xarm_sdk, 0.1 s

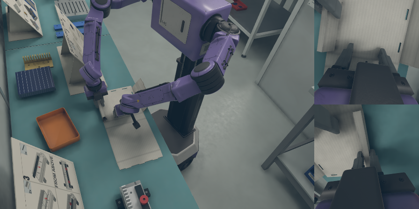R 530 -9 879, -10 3 -99, 96 -27 -10, 19. L 463 91 870, -13 -49 -86, -97 25 0, 66. Base. Camera 877 742 1820, -46 -47 -75, -78 61 10
right.set_servo_cartesian([530.0, -8.9, 879.2, -174.2, 0.0, 74.0])
right.set_gripper_position(168)
left.set_servo_cartesian([463.2, 91.2, 869.9, -180.0, -30.1, -104.6])
left.set_gripper_position(596)
base.move(0.0, 0.0, 0.0)

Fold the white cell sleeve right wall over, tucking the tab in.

right.set_servo_cartesian([531.1, -8.3, 877.6, -174.3, 0.0, 74.0])
right.set_gripper_position(161)
left.set_servo_cartesian([464.0, 90.9, 862.8, -179.9, -30.1, -104.3])
left.set_gripper_position(597)
